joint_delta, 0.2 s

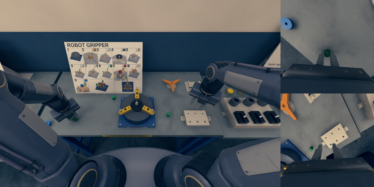R joints -32 5 -37 119 -20 57 36, 349 -274 122, 0 0 -100, -51 -86 0, 35. L joints -18 19 -49 123 -6 35 20, 325 353 24, 0 0 -100, 70 -71 0, 18. Torso joints 502. Base. Head 0 54. Camera 45 0 645, 58 0 -81, 0 -100 0

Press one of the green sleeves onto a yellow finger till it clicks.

L500500500500500500500482 B500500500
